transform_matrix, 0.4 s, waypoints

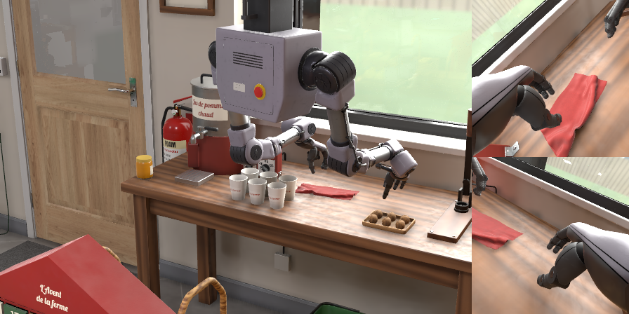R 582 -67 866, 4 35 -94, 87 45 20, 58, tips 15 10 125, 24 83 125, 5 83 125, -14 83 121, -36 84 109. L 513 205 903, 7 -6 -100, -99 10 -7, 43, tips 15 -18 124, 23 -76 125, 5 -77 125, -11 -40 66, -27 -38 60. Base. Camera -1570 -1486 1850, 66 68 -32, 72 -70 -1
right matrix: -0.490 0.870 0.041 0.582 0.824 0.448 0.346 -0.067 0.283 0.204 -0.937 0.866; gripper: 0.058; thumb: 0.015 0.010 0.125; index: 0.024 0.083 0.125; middle: 0.005 0.083 0.125; ring: -0.014 0.083 0.121; little: -0.036 0.084 0.109
left matrix: -0.105 -0.992 0.068 0.513 -0.993 0.101 -0.061 0.205 0.054 -0.074 -0.996 0.903; gripper: 0.043; thumb: 0.015 -0.018 0.124; index: 0.023 -0.076 0.125; middle: 0.005 -0.077 0.125; ring: -0.011 -0.040 0.066; little: -0.027 -0.038 0.060
base: 0.000 0.000 0.000

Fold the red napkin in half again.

right thumb: 0.015 0.011 0.125
left matrix: -0.538 -0.842 0.043 0.511 -0.843 0.536 -0.047 0.191 0.017 -0.061 -0.998 0.884; gripper: 0.040; thumb: 0.015 -0.018 0.125; index: 0.023 -0.075 0.125; middle: 0.005 -0.075 0.125; ring: -0.012 -0.040 0.066; little: -0.027 -0.037 0.060
